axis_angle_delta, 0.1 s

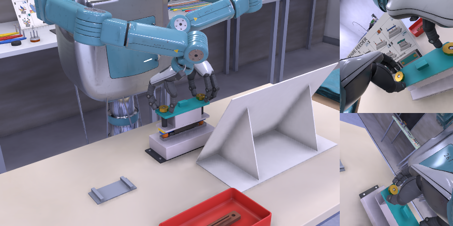R 419 -71 160, 0 1 -100, -92 -40 0, 39, tips 15 20 125, 24 74 125, 7 74 125. L 420 71 160, 0 1 -100, -98 -22 0, 39, tips 15 -20 124, 24 -74 126, 6 -74 125. Base. Camera 1405 -694 713, -75 49 -44, 56 83 -3

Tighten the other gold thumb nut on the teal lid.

right position: 0.0 0.0 0.0; rotation: -0.36 -0.60 -0.71 0.2; gripper: 3.0; thumb: 0.0 0.6 0.0; index: 0.0 -0.4 0.0; middle: -0.1 -0.5 0.0
left position: 0.0 0.0 0.0; rotation: -0.82 -0.38 0.43 0.1; gripper: 3.1; thumb: 0.0 -0.5 0.0; index: 0.0 0.5 0.0; middle: 0.0 0.5 0.0
